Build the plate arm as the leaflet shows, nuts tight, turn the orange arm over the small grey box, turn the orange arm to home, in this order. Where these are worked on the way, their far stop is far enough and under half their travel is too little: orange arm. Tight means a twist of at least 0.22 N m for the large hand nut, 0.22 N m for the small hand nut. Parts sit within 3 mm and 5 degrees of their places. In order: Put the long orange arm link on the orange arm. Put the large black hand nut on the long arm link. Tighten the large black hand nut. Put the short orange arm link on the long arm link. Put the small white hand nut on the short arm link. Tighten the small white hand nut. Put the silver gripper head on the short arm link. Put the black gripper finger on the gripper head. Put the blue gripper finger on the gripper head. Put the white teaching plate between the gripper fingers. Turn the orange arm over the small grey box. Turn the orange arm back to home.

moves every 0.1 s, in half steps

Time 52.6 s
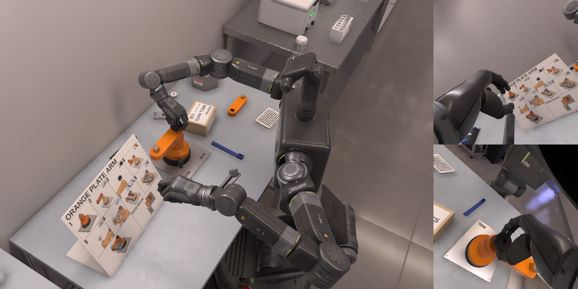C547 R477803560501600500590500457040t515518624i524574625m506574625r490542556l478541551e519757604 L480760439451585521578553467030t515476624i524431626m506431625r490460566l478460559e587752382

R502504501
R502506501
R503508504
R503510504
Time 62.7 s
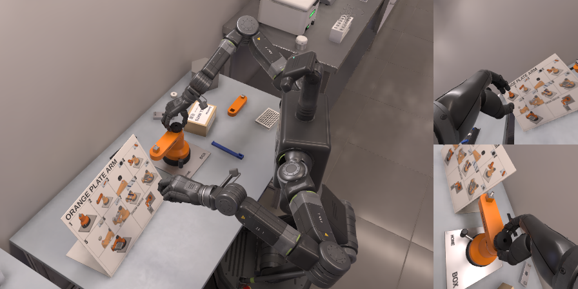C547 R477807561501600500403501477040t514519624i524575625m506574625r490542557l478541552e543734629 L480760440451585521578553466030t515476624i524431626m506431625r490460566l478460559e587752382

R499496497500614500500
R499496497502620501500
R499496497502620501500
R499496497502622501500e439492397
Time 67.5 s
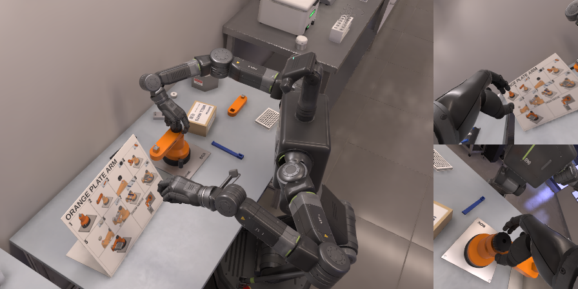C547 R477806560500600499590499456059t515510624i524584626m506584626r490540566l479539559e519757604 L480761439451585521578553467030t515476624i524431626m506431625r490460566l478460559e587752382

hold
R502500501502500501500
Rt500505500i500496500m500495500
R502498501502502501500
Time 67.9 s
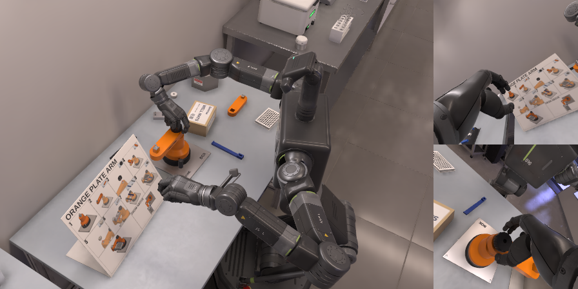C547 R477807560501600500590499457059t515510624i524584626m506584626r490540566l479539559e519757604 L480760440451585521578553466030t515476624i524431626m506431625r490460566l478460559e587752382

R501498503500506500500t500505500i500496500m500495500
R501498503500508500500t500504500i500495500m500494500
R501498503500508500500t500504500i500495500m500494500
R502498501500510500500t500504500i500494500m500494500
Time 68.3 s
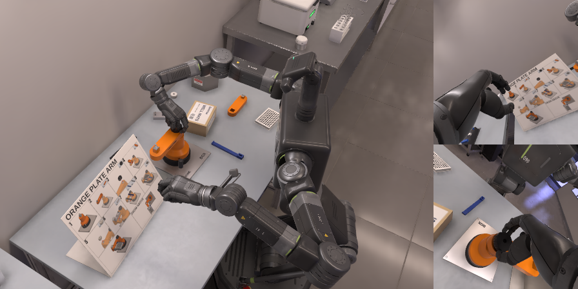C547 R477806560501600500588500453045t515516624i524577626m506576626r490540566l479539559e519757604 L480760439451585521578553467030t515476624i524431626m506431625r490460566l478460559e587752382

R502498501499534502500t500504500i500499500m500500499
R501500503499574502500t500507499i500496499m500496498e532500566
R502500505500606500500t501516497i499492498m500493497r500500497l500501498
R503498504500620500500t504523495i499488498m500489497l501500497e563490600
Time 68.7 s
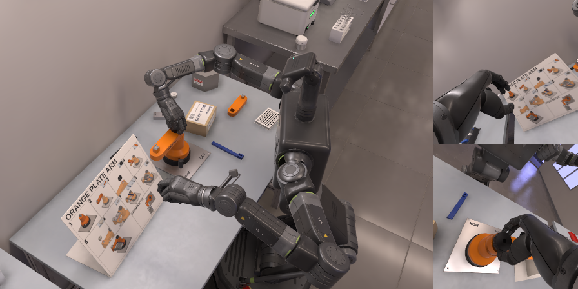C547 R476807560500600500562500421041t513519624i524575625m506574625r490540565l479539559e524757615 L480761439451585521578553467030t515476624i524431626m506431625r490460566l478460559e587752382

R503498504500620500500r500500497l501501497
R503498502498620499500t505523495i499487498m500488498r500500497l501501498e575472586
R505498503497618501500l500500498
R506498501499612502500m500489497r500500497l500500498
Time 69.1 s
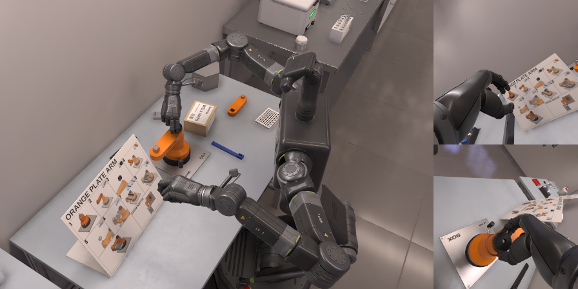C547 R476807560500600501487501401039t513519624i524574626m506572625r490540561l479540555e537753630 L480761440451585521578553466030t515476624i524431626m506431625r490460566l478460559e587752382

R504498500499602502500e551432528
R504498500498590499500t506523494i498488497r500501497l500501498
R504498500498582499500e522418489
R505498498500574500500
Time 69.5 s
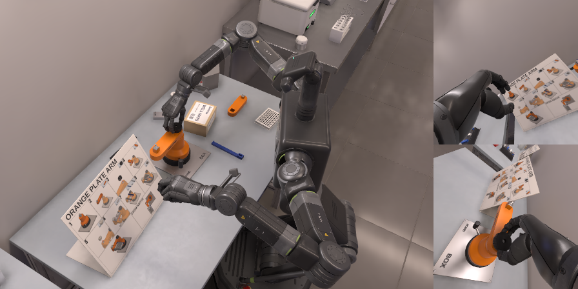C547 R476807560501600500432500427039t514519624i524574625m506572625r490541558l478541553e544740633 L480760440451585521578553467030t515476624i524431626m506431625r490460566l478460559e587752382

R505498498500572500500t506524495r500501498l500501498e504456484
R506498497500574500500e493482484
R505498496500580500500
R505498496502590501500t507523495r499502499e467494465
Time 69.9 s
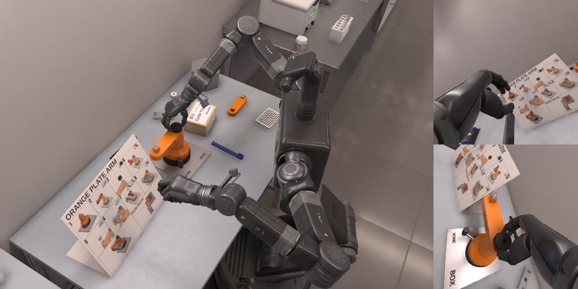C547 R477807561501600500405501468039t514519624i524574625m506572625r490542556l478542551e544734630 L480760440451585521578553466030t515476624i524431626m506431625r490460566l478460559e587752382

R503498495502604501500
R503498495500616500500
R501496494500620500500
R500496496500622500500e438482398
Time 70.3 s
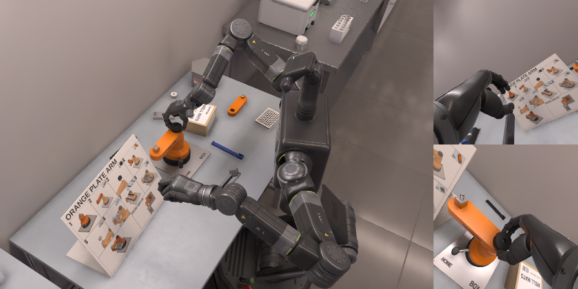C547 R477807561501600499408501539039t515519624i524574625m506572625r490543556l478542551e534732618 L481760440451585521578553466030t515476624i524431626m506431625r490460566l478460559e587752382

R498496495503620499500
R498496495503620499500e451492396
R497496496503620499500
R497496498502620501500e462516417
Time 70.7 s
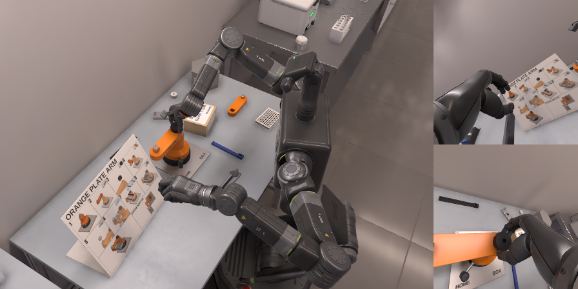C547 R478807560501600500464501593039t515519624i524574625m506572625r490543556l478542551e524731600 L481760440451585521578553467030t515476624i524431626m506431625r490460566l478460559e587752382

R497496498500620500500
R496496500500622500500e472530440
R496496500500622500500e478524446
R496496500502594501500e489510459
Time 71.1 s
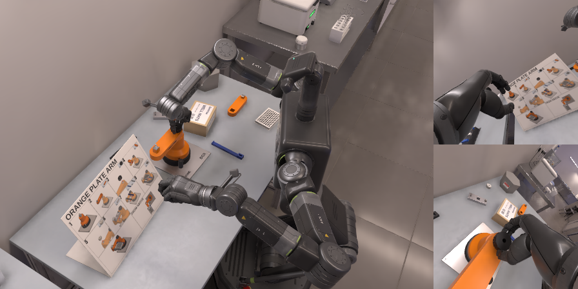C547 R478807560501600499532501595039t515519624i524574625m506572625r490543556l478542551e519737589 L481760439451585521578553467030t515476624i524431626m506431625r490460566l478460559e587752382

R495496502502550501500
hold
hold
hold
R496496503t504516497i499490499m500492498
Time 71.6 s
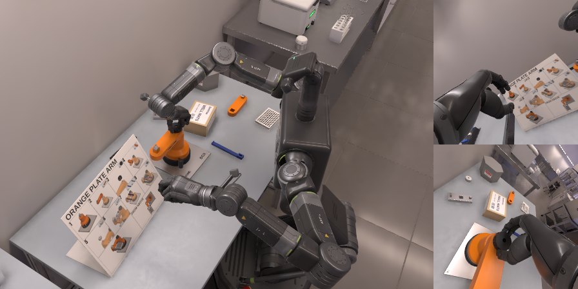C547 R477807560500600500560500580039t515519624i524575625m506573625r490543556l478542551e518737586 L481760439451585521578553467030t515476624i524431626m506431625r490460566l478460559e587752382

R498496503500494500500t501505500i500497500m500498500
R498496503500482500500t500499500i500501500m500501500
R498496503500466500500t500499500m500501500
R498498503499434502500t500499500i500502500m500502500
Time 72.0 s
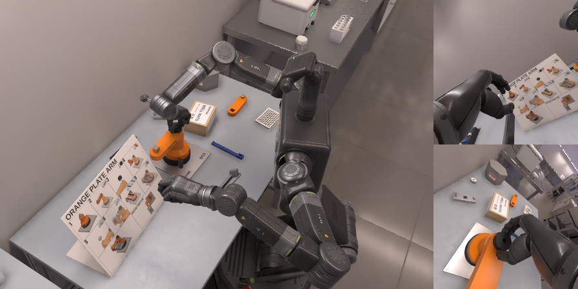C547 R477807560501600500554500584043t515518625i524576626m506574626r490543556l478542551e519736587 L481760439451585521578553467030t515476624i524431626m506431625r490460566l478460559e587752382

R499498502499406502500t500498500i500502500m500502500e520460521
R499498502500386500500t500494500i500506500m500506500r500499502l500499501
R501496503502382501500t500492499i500508499m501509499r500498504l500498504
R502498501500382500500i500505499r501497505l501497504
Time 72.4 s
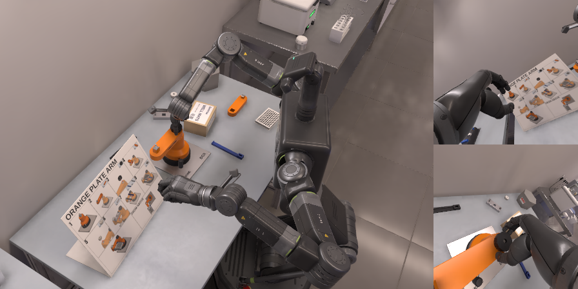C547 R477807560500600500484500599055t515512624i524583625m506582626r490542558l478541552e523729594 L480760439451585521578553467030t515476624i524431626m506431625r490460566l478460559e587752382

R502498501499382502500t500498500i500501500m500503500r500499506l501499505e540476575
R501500503500384500500r500500504
R503498504500382500500m500499500r500501503l500501503
R501500503498382499500r500500502l500500502e552514598
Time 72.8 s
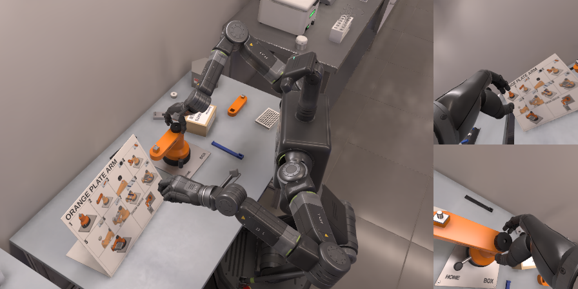C547 R477807560501600500419500559060t515510624i524584625m506585625r490541563l478539558e531727610 L481760439451585521578553467030t515476624i524431626m506431625r490460566l478460559e587752382

R501498503497382501500r500500502
R501498503497386501500l501500501e557524587
R501500503497394501500r500499501l501500501
R498500503497406501500
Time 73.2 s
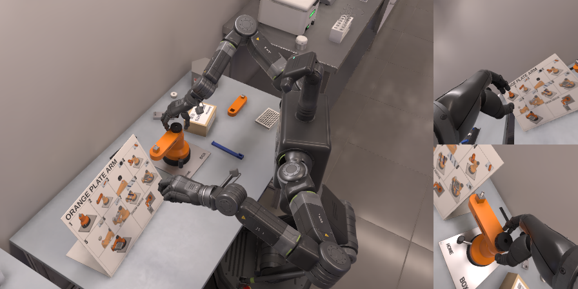C547 R478806560501600500401501486059t515510624i524584625m506584625r490541566l479539559e542731626 L481760440451585521578553466030t515476624i524431626m506431625r490460566l478460559e587752382

R498500503497418501500
R498498503499426502500
R498498503500426500500
R498500503500424500500
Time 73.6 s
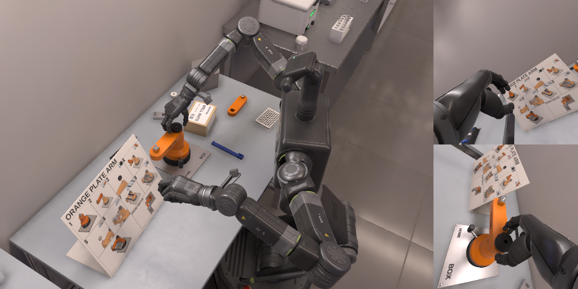C547 R477806560500600500421500438059t515510624i524584625m506584625r490540566l479539560e545737633 L481760439451585521578553467030t515476624i524431626m506431625r490460566l478460559e587752382

R498500503498422499500
R501500503498420499500
R501500503500412500500
R499500502500402500500
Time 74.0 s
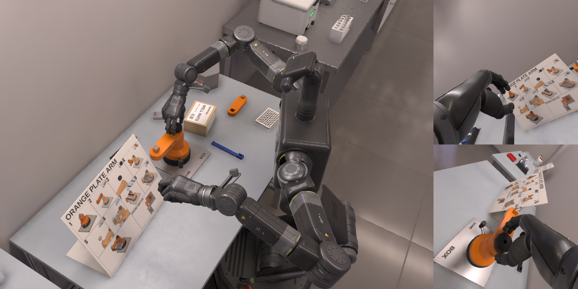C547 R477806560501600500463500407059t515510624i524584625m506584625r490540566l479539560e541749634 L481760440451585521578553467030t515476624i524431626m506431625r490460566l478460559e587752382

R499500502500390500500e442544451
R500500500497386501500
R500500500499382502500e432516418
R500498500500380500500
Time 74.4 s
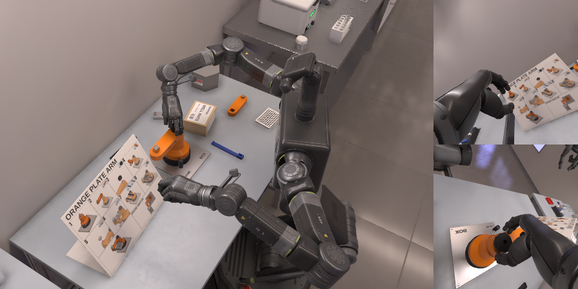C547 R477807560500600499536499407059t515510624i524584625m506584625r490540566l479539560e529757622 L480760439451585521578553467030t515476624i524431626m506431625r490460566l478460559e587753382

R500498500502380501500
R502500501502386501500e448500402
R501498503502420501500
R500498504503462499500
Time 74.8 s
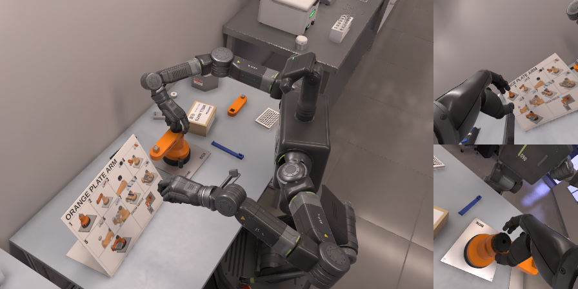C547 R477807559500600498586499449059t515510624i524584625m506584625r490540566l479539560e519757605 L480761439451585521578553467030t515476624i524431626m506431625r490460566l478460559e587753382

R502498505
hold
hold
R500500500502502501500t500505500i500495500m500495500
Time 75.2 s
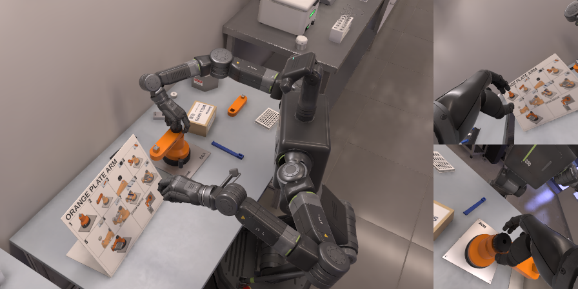C547 R477806560501600499590499457059t515510624i524584625m506584625r490540566l479539560e519757604 L480760440451585521578553466030t515476624i524431626m506431625r490460566l478460559e587753382

R500500500502504501500
R502498501500506500500i500495500m500495500
R503498504499508502500t500504500i500495500m500495500
R503498504499510502500t500504500i500495500m500495500
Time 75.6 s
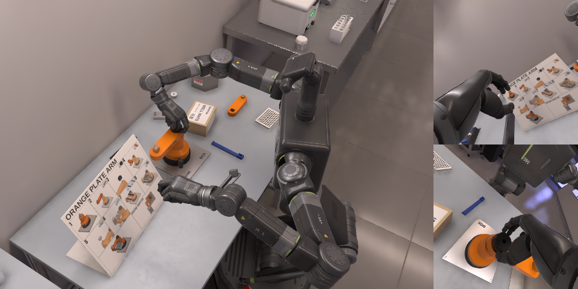C547 R477806560500600500589499454048t515515625i524577625m506578625r490540566l479539560e519757605 L480760439451585521578553467030t515476624i524431626m506431625r490460566l478460559e587753382

R501500503500520500500t500499500i500495500m500495500
R502498501500554500500i500495500m500495500e521498544
R501498503500590500500t501504500i499498500m500499500
R500498504500614500500t501514498i499495499m500495498r500500498l500500498e560494598
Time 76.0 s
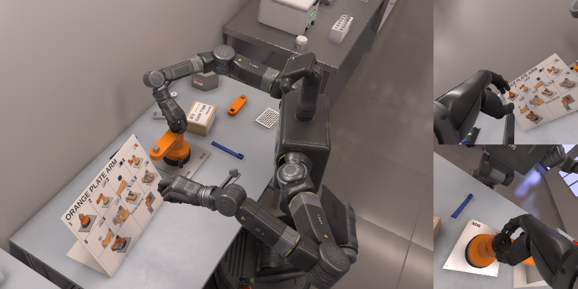C547 R477807559500600500576500435044t515514625i524573626m506573625r490540566l479539560e523757612 L480760439451585521578553467030t515476624i524431626m506431625r490460566l478460559e587752382

R500498504500620500500t502523496i499491498m500492497r500500497
R503498504500620500500t503523495i499488497m500490497r500500497l501500497e572476589
R503498502499620502500t503523495i498486497m499488497r500500497
R503498502497616501500r500500497l501501498e567456561 Le500500500
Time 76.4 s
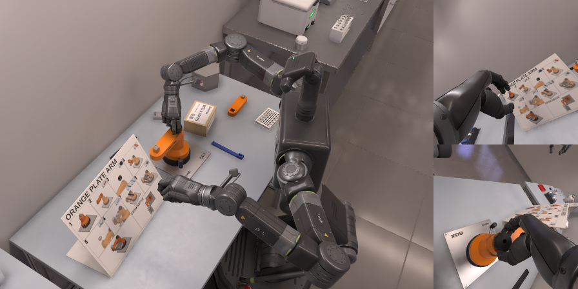C547 R477807560501600501497501400040t513518624i524573625m506573625r490540562l479539557e536753629 L480760440451585521578553466030t515476624i524431626m506431625r490460566l478460559e587752382

R504496500497608501500t504523495r500500497l500500498
R503496502497596501500r500500497l500500498e541424514
R504498500499586502500
R504496500500578500500i499487497r500501497l500501498
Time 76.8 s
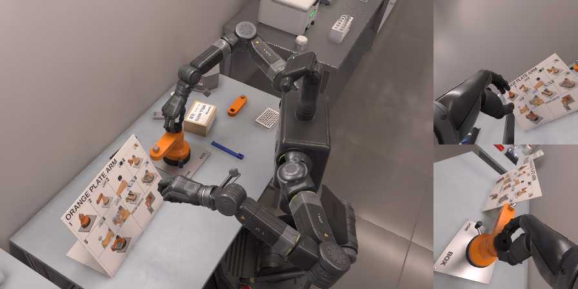C547 R477807560501600500442500419040t513518624i523573625m505573625r490540559l479540554e544741633 L480760440451585521578553467030t515476624i524431626m506431625r490460566l478460559e587752382

R504498500500572500500e506446481
R504498500500572500500e497474485
R504498500500576500500t505523495r500501499l500501498
R504498500502584501500e475492472
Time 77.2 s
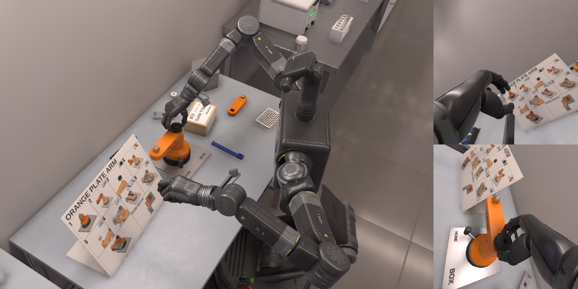C547 R477807560501600499408500461040t513518624i524573625m505573625r490541557l478541552e544734630 L480760440451585521578553467030t515476624i524431626m506431625r490460566l478460559e587752382

R503498499502598501500e459496459
R504498497502612501500m500488496r499502499
R504496497500620500500
R503496499501622498500e437480400
